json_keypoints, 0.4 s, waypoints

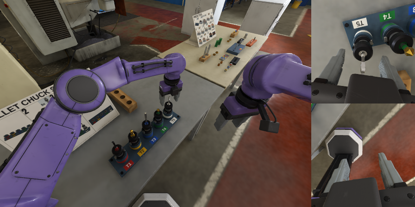R 356 -248 1103, 1 0 -100, 19 -98 0, 59. L 559 -69 1004, 1 0 -100, -39 92 0, 69. Base. Head 0 49. Camera 129 0 1470, 66 0 -75, 0 -100 0
{"right": {"points": [355.4, -247.7, 1223.4, 348.5, -208.8, 1103.4, 363.7, -286.6, 1103.5]}, "left": {"points": [558.6, -69.7, 1123.6, 542.3, -28.3, 1003.6, 576.7, -110.7, 1003.7]}, "base": [0.0, 0.0, 0.000], "head": [-0.001, 0.849]}

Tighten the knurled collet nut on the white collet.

{"right": {"points": [355.2, -247.6, 1223.5, 348.3, -208.7, 1103.5, 363.6, -286.4, 1103.6]}, "left": {"points": [551.1, -52.7, 1203.0, 530.1, -7.9, 1083.1, 572.0, -96.9, 1082.9]}, "base": [-0.1, 0.0, 0.000]}
